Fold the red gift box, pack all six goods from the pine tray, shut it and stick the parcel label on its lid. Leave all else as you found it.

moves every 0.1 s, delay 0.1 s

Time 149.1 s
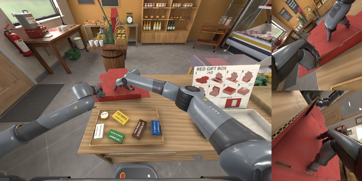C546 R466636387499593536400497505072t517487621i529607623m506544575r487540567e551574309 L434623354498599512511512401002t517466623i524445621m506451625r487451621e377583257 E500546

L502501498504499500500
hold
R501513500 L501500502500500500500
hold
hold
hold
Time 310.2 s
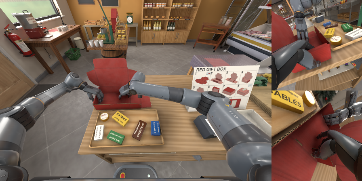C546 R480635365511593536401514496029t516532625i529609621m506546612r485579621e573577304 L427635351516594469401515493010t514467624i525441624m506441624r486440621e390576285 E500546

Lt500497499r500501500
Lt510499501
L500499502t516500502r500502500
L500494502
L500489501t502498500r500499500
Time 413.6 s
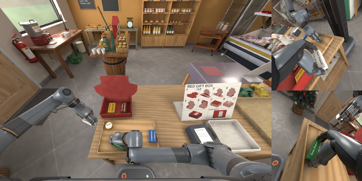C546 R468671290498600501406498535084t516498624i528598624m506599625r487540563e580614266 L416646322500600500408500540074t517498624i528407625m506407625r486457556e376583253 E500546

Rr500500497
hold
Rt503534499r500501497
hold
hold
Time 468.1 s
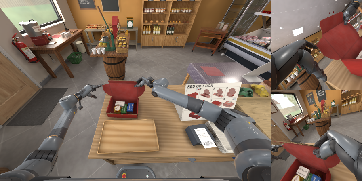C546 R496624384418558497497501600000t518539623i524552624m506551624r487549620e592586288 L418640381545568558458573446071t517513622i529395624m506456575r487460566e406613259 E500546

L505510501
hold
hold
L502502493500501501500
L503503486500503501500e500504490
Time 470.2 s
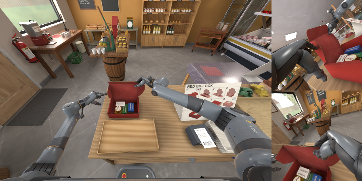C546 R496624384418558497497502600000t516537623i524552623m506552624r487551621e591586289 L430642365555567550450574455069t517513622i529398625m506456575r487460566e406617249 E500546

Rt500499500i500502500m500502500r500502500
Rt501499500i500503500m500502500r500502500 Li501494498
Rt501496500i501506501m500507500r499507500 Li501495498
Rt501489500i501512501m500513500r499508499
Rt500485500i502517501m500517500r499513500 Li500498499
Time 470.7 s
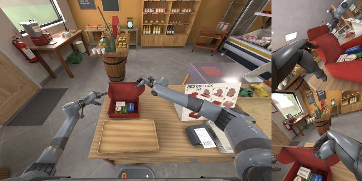C546 R496623384418558497497502600012t517531623i525560624m506560624r486558620e591586289 L430642365555567550450574455072t517513622i529393623m506456575r487460566e406617249 E500546

Rt500483500i502519500m500519500r499515501 Li500498499
Rm500514500r499512501 Li500498499
Ri501507500r499513500 Li500498499
hold
hold
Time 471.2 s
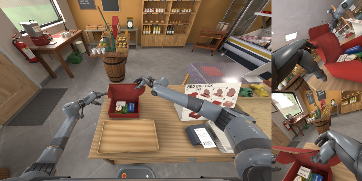C546 R496623384418558497497502600048t517515623i526579624m506579624r485577621e591586289 L430642365555567550450574455071t517513622i529395624m506456575r487460566e406617249 E500546

hold
hold
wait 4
R508495499
R516490498
R524485497501501500500
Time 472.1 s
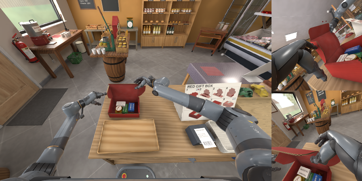C546 R500621383418558497497502600049t517514623i526579625m506580624r484580621e594584288 L430642365555567550450574455071t517513622i529395624m506456575r487460566e407617249 E500546

R528482497501502500500
R528485504501505500500 Li501495498
R526488513501508500500
R525495519500510500500
R524501523500512500500
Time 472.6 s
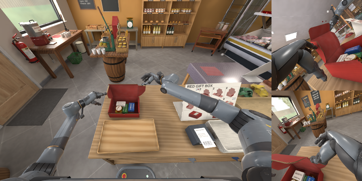C546 R514614388419558507509500600049t517514623i526579625m506580624r484580621e600582284 L430642365555567550450574455071t517513622i529395624m506456575r487460566e406617249 E500546

R521508524500513500500
R517515522500512500500
R509524517500510500500
R500530512500509500500
R492530508499506500500
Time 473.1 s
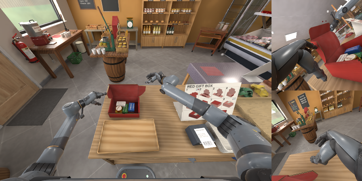C546 R522623399422558522528501596049t517514623i526579625m506580624r484580621e594591283 L430642365555567550450574455071t517513622i529394624m506456575r487460566e406617249 E500546

R487526506498504500500
R488520503
R491514501499501500500
R496507501 Li500497498
hold
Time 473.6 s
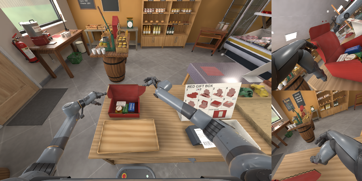C546 R516634401423559525533503594049t517514623i526579625m506580624r484580621e584599284 L430642365555567550450574455071t517513622i529394623m506456575r487460566e406617249 E500546

Li500497498
hold
R500499499
R502498495503501500500
R505497490507501500500
R507497484509501500500 L501500499i501495497
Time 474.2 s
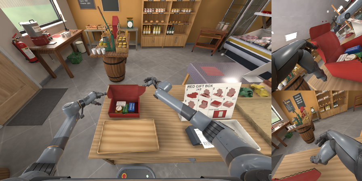C546 R517634400423558527534500594049t517514623i526579625m506580624r484580621e584601282 L430642365555567550450574455071t517513622i529395624m506456575r487460566e407617249 E500546

R508495480508500500500
R506497477505497500500e515505480 Li501494497
R503499477503495500500e519498485 Li501494497
R498500477502493500500e518494489 Li501494497
R493500477502490500500 Li501494497
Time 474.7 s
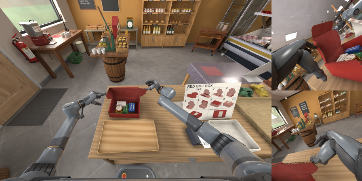C546 R519632389422555530529490595048t517515623i526579625m506580624r484580621e589606271 L431642365555567550450574455071t517513622i529394623m506456575r487460566e406617249 E500546

R490500480502488499500 L501500499i501497499
R488500484502486498500 L502500499i500501500
R487499488501485498500t500498500 L503501499
R486499491500485498500t500498501 L503501498i500502501
R486498494500485498500 L503501498
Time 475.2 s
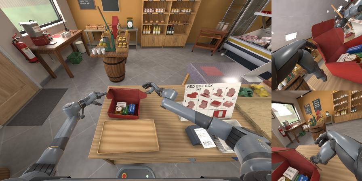C546 R513632379419557512505486599048t516515623i526579625m506580624r484580621e599595274 L431643364555567550450574455071t517513622i529394623m506456575r487460566e407617249 E500546

R486498495500485498500 L503500498
R487499496499486498500t501497500 L502500498
R487499497499486498500 L502500498i500501500
R489498499500486497500t501497500 L502500498
R490498499500488497500 L502501498
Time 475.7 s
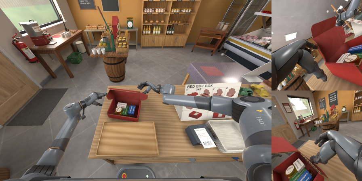C546 R505631376421560487474486596048t517515624i526579625m506580624r484580621e595567294 L433643363555567550450574455071t517513622i529395624m506456575r487460566e407618247 E500546

R491499498500490498500t501497500 L503501497
R493500497500492499500t501497500 L504500497
R496500497500496499500
hold
hold
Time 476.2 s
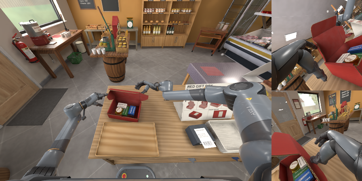C546 R502631376424562478463487592049t517513624i526579625m506580624r484580621e590562299 L434643363555567550450574455070t517513622i529395624m506456575r487460566e407618246 E500546

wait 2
Li500501500
Li500502500
Li500503501
Li500504501
Rt500499499 Li500505502
Li500505501
Li500504501
Rt499498500 Li500503501
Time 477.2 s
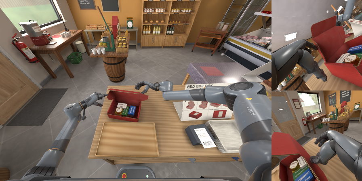C546 R502631375424562478463487592049t517514623i526579625m506580624r484580621e590562300 L434643363555567550450574455068t517513622i528401625m506456575r487460566e407618246 E500546

Li500502501
Rt499498501
R501500500 Li500498500
R503500507501501499500 L494497502498499499500i501492498
R507500515503501498500 L487493505496499498500i501491498
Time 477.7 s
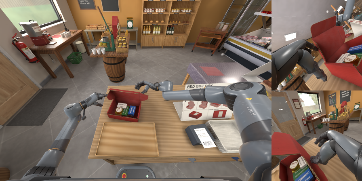C546 R502631375424562478463487592049t517514623i526579625m506580624r484580621e590561300 L434643363555567550450574455066t517513622i528404626m506456575r487460566e407618247 E500546

R511499519506503497500 L482489509493499496500
R514500519508504496500t500501500 L481488512489499494500i501496499
R517502514510505494500 L486486512488500494500i500497499
R518503508512506493500 L492485510488499494500
R517504504513506493500 L495484509487499493500
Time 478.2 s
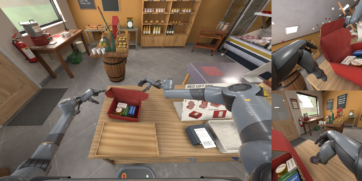C546 R509631385428569491467479592050t516513624i526579625m506580624r484580621e591564299 L426638367560570540456570443071t517513622i529395624m506456575r487460566e401613253 E500546

R517504504513506493500 L496484509487499493500i500501500
R516504504513507493500 L496485509487499494500
R515504503513506493500 L496486509487498494500
R516506496513506493500 L496486509487498493500
R516506488513506493500 L497486509487499493500
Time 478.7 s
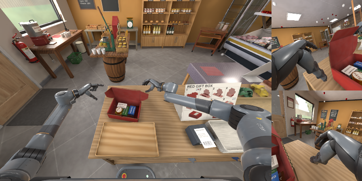C546 R518634388439578517474460588049t516513624i526579625m506580624r484580621e599580286 L424629372568570523466558426071t517513622i529395624m506456575r487460566e396606260 E500546

R517507484513507493500 L503487507487499494500
R517507484513507494500 L511489505488499494500
R516509483513506494500 L515490504488499493500e501498507
R515509483513506493500 L516490504487499493500e501498506
R511509484513506493500 L517491503487499493500e500496506
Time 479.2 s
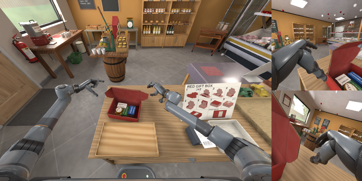C546 R528638381454578543477443579049t516513624i526579625m506580624r484580621e597605263 L427622376577564508474542413071t517513622i529395624m506456575r487460566e394602266 E500546

R506509485513506494500 L516490503487499494500
R500510486512506494500 L514491503488499494500
R497510487511505494500 L513493503489499494500
R496509490509504495500 L511494503491499495500
R497507493507503497500 L508495502493499497500
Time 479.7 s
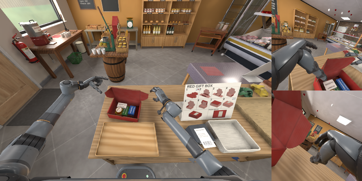C546 R533643373471570565477429566049t516513624i526579625m506580624r484580621e576623241 L437617377584553494480521404071t517513622i529395624m506456575r487460566e394599270 E500546

R499504497504502498500 L505497501496499498500
R500501499 L503499500499500499500
hold
hold
hold
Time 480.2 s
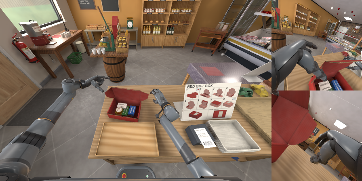C546 R532644372475567570476426563049t516513624i526579625m506580624r484580621e571625238 L438616377586551492481516403071t517513622i529395624m506456575r487460566e394598271 E500546

Lm500500502
Li500499500m500498517r500501510
Lm500479539r500492535
Lm500455545r498467551
Lm500446531r496441542
Lm500457511r496446520
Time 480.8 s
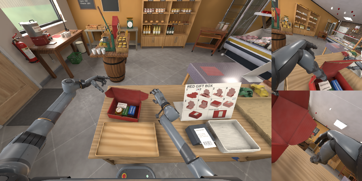C546 R532644372475567570476426563049t516513624i526579625m506580624r484580621e571625238 L438616377586551492481516403086t517513622i529394623m506427621r486443612e394598271 E500546

Lm500476501r497469504
Lm500490499r499484498
Rt500499500i500502500m500502500r500502500 Lt500499500i500501500m500501499r500497498
Rt500493500i501508500m500507500r499507500 L505501499500500501500t500494501i499506501m500509499r500506499
Rt500487500i501513500m500513500r499512500 L512504497501500502500t500488502i499511501m500512500r501511500
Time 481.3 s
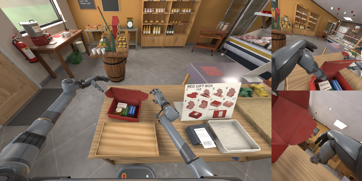C546 R532644372475567570476426563053t516512624i527582625m506582624r484582621e571625238 L439616377585551492481516403096t517511622i529397624m506398624r483399621e394598271 E500546

Rt500483500i502516500m500516500r499516500 L518508496501500502500t499484501i499514501m500513500r501512500
Rt501483499i501516500m500517500r498517500 L522511495501500502500t499486500i499512500m500513500r501511500
Rt501486498i501512500m500515500r499515500 L522513496t500489500i499511500m500512500r501511500
Ri501508499 L521512497t500493500i499511500m500512500r501511500
L517510498t500493500i500505500m500505500r500505500
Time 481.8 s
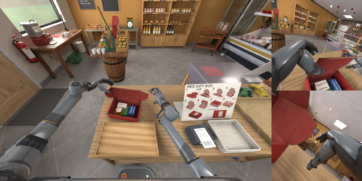C546 R532644372475567570476426563096t517490623i529604624m506605625r482605621e571625238 L449622375584554493481517403061t517492624i527414625m506416624r484416621e395601269 E500546

L512508499i500505500m500504500r500504500
L506504500t500496500i500503500
L502501500t500499500i500501500m500501500
Lt501490499i500506499m500504499
Lt500499500i500501500m500501500
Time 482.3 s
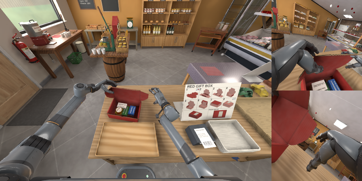C546 R532644372475567570476426563096t517488622i529606623m506607625r482607621e571625238 L454624375584554493481517403049t517486624i526421625m506422624r485421621e397603269 E500546

Lt500499500
Lt499503500
Lt500499500i500502500m500501500r500502500
Lt500496500i500505500m500505500r500505500
Lr500505500
Lt500496500i500505500m500505500r501506500
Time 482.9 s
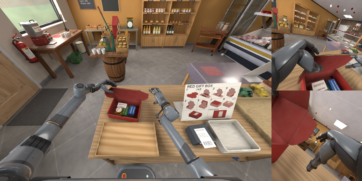C546 R532644372475567570476426563096t517488622i529606623m506607625r482607621e571625238 L454624375584554493481517403040t517482623i526425625m506426624r485424621e397603269 E500546

Lt500496500i500505500m500505500r501506500
Li499505500m500505500r501506500
Lt500497500i499505500m500505500r501506500
Lt500496500i499505500m500505500r501506500
Lt500496500i499506500m500505500r501506499
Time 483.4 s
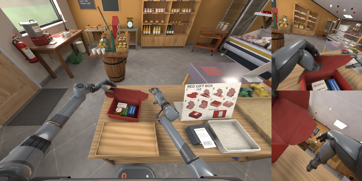C546 R532644372475567570476426563096t517488622i529606623m506607625r482607621e571625238 L454624375584554493481517403026t517476623i525434625m506434624r486434621e397603269 E500546

Lt500496500i499506500m500505500r501506499
Lt500496500i499506500m500505500r501506500
Lt500496500i499506500m500505500
Lt500496500i499506500m500505500r500505500
Lt500495500i499506500m500505500r501506500
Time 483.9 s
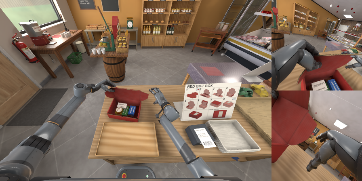C546 R532644372475567570476426563096t517488622i529606623m506607625r482607621e571625238 L454624375584554493481517403013t517471624i524442625m506441625r486442621e397603269 E500546

Lt500495500i499506499m500505500
Lt500495500m500505500r500504500
Lt500495500m500504500
Lt500495500i500501500
Lt501489496i499506497m500503498r500502499
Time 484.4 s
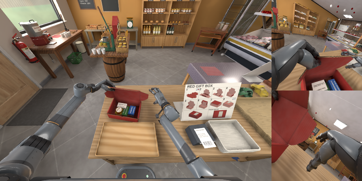C546 R532644372475567570476426563096t517488622i529606623m506607625r482607621e571625238 L454624375584554493481517403001t517465624i524448625m506448625r487448621e397603269 E500546

Lt503475489i499515493m500507496r500505498
Lt505464480i498522488m500511493r501507497
Lt505464480
Li498522489m500512494
hold
Lt506465481
Li498522488
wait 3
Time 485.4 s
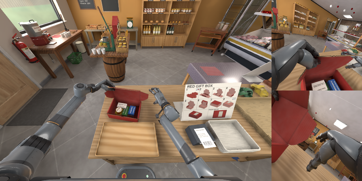C546 R532644372475567570476426563096t517488622i529606623m506607625r482607621e571625238 L454624375584554493481517403000t516462623i524449624m506449624r487449621e397603269 E500546

hold
L499500499
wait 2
R498500501500499500500 L497500500499499500500
R496500503 L495500501499498500500
R494500505500498500500 L493500501499498500500
R493500505500497500500 L493500501499497500500
R493499506500497500500 L492500502499497501500
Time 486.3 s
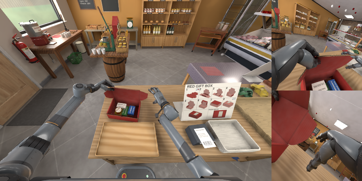C546 R530644373473567569475426562096t517488622i529606623m506607625r482607621e572624241 L451624375584554495484517403000t517462623i524449624m506449624r487449621e396603268 E500546

R493499506500497500500 L492501502499497501500
R493499506500497500500 L492501502499497500500
R493500506500497500500 L492501502499497500500
R493500506500497500500 L491500502499497500500
R493500506500497500500 L491500501498497500500
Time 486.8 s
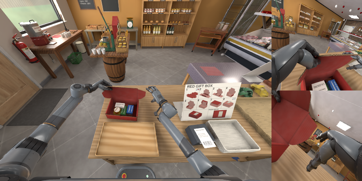C546 R527644376469567567472426561096t517488622i529606623m506607625r482607621e574623246 L448624376584554499489515402000t517462623i524449624m506449624r487449621e395602267 E500546

R493500505500497500500 L492500501
R494499505500497500500 L493500502499498501500e500501499
R495500505500498500500 L493500502499497501500e500501498
R495500505500498500500 L493501501499497500500
R495500503500498500500 L493501501
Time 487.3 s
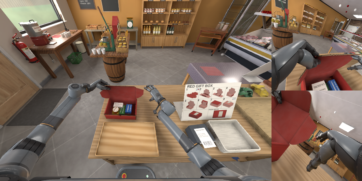C546 R523644379466567566469426559096t517488622i529606623m506607625r482607621e575621251 L444624377584554502494513401000t517462623i524449624m506449624r487449621e394602266 E500546

R496500502 L495501500499498500500t507464480
R498500502500499500500 L497501500
hold
hold
hold
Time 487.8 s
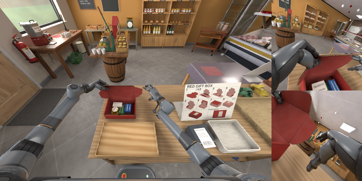C546 R521644380464567565467426558096t517488622i529606623m506607625r482607621e576621253 L442624377584554504497512401000t517462623i524449624m506449624r487449621e393602265 E500546

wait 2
R496500495
R492500489500499500500
R491500484
R492501481500499500500
R493503479
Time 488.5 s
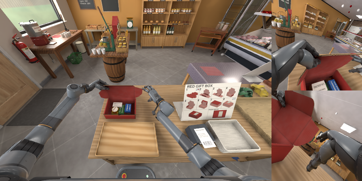C546 R519644376464567565467426558096t517488622i529606623m506607625r482607621e575622250 L442624377584554504497512401000t517462623i524449624m506449624r487449621e393602265 E500546

R493502479
R491502481
R488502483500499500500
R488502487500498500500i500501500
R491502492
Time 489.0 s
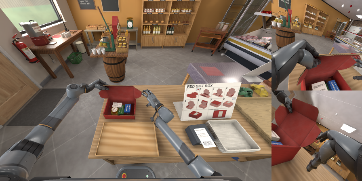C546 R515645365463567564467426558096t517488622i529605624m506607625r482607621e574624240 L441624377584554504497512401000t517462623i524449624m506449624r487449621e393602265 E500546

R495501496500499499500
hold
hold
L501500500500500500500
R498500501
R496499498499498499500
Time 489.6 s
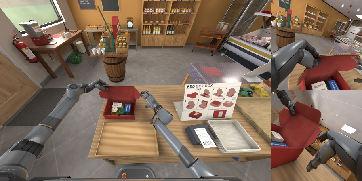C546 R513645363462567564466426557096t517488622i529606623m506607625r482607621e573624238 L441624377584554504496512401000t517462623i524449624m506449624r487449621e393602265 E500546

R494497494498495498500
R494495493497493497500
R494493493496492497500
R494493494496490497500i500502499
R494493496496489496500i500503499
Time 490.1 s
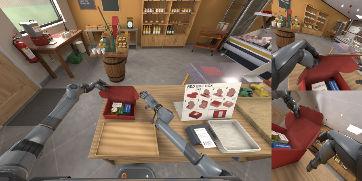C546 R510643359458572556457430557096t517488622i529604624m506607625r482607621e588617245 L441624377584554503496512401000t517462623i524449624m506449624r487449621e393602265 E500546

R494492498495489496500
R494492500495489496500i501506498
R494493500497491497500i501506498
R496495500498494498500i501506498
Ri501506498
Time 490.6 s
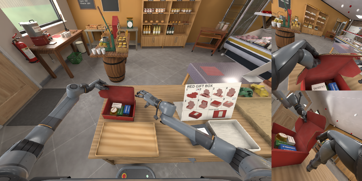C546 R507640358455578543443438553096t517487622i529604624m506607625r482607621e600603260 L441624377584554503496512401000t517462623i524449624m506449624r487449621e393602264 E500546

hold
Ri501506498
hold
L500501500
R499500502500499500500 L500501502
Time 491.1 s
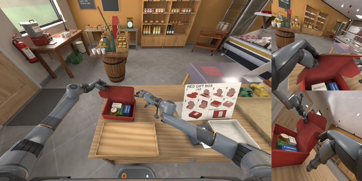C546 R507640358454579541442438553096t517487622i529606623m506607625r482607621e601602260 L441624377584554503496512401000t517462623i524449624m506449624r487449621e393602265 E500546

R499500506500498500500 L500501504500499500500
R498500510501498500500 L499501505500498500500
R498500513500498499500 L498500506500497500500
R498501513500497499500 L498500506499497500500
R499501512i500502499 L498501506499497500500
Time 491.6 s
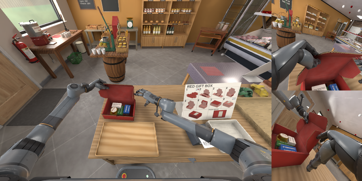C546 R506640361453579540440438551096t517487622i529608623m506607625r482607621e600600265 L441624380584554505499512401000t517462623i524449624m506449624r487449621e394602266 E500546

R498501510500498500500i500501499 L498501506
R498501510500498500500 L499500505500498501500t506465481i498523487r500506497
R498502509i500499500 L498500505
R499502507500499499500i500499500 L498501504501499500500
R499500504i500496502
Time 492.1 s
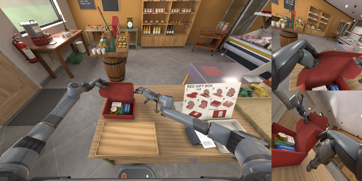C546 R506640367452579539438438548096t517488622i529608622m506607625r482607621e598598271 L440624382583555508502511401000t517462623i524448624m506449624r487450621e394601267 E500546

Ri499494502 L499500501500499500500
Ri499494502
Ri499495501
Ri500496501
R499501500
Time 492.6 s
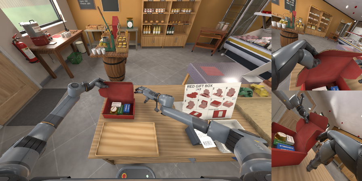C546 R506640368452579538438438548096t517488622i528600625m506607625r482607621e598597272 L440624383584554509503512401000t518462623i524448624m506449624r487451620e394601268 E500546

Ri500498501
Ri500498501 Lt504473488i498519491m500508496r500503498
R499500497 Lt501490497i499507498m500503499r500501500
R499500495i500499500 Lt500501500i500499500m500499500r500499500
R499500494 Lt500501500r500499500
